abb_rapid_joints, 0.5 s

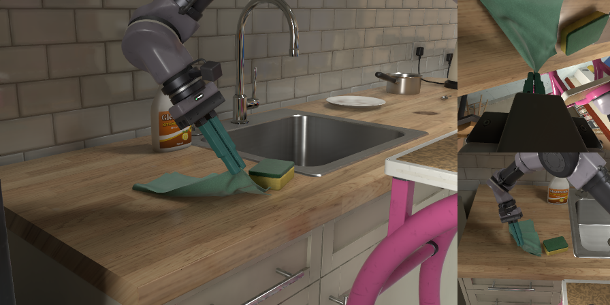R joints -60 50 -12 86 -10 92 22, 512 346 985, -44 -32 -84, -5 -92 38, 2. Camera -56 944 1236, 67 -69 -27, -72 -70 0
MoveAbsJ [-60.2,50.4,-12.0,86.5,-10.4,92.4,21.7], vmax, fine, tool0;
g_MoveTo 2.0;

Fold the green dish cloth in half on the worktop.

MoveAbsJ [-63.6,58.0,-14.1,75.2,-16.4,105.1,29.0], vmax, fine, tool0;
g_MoveTo 0.4;
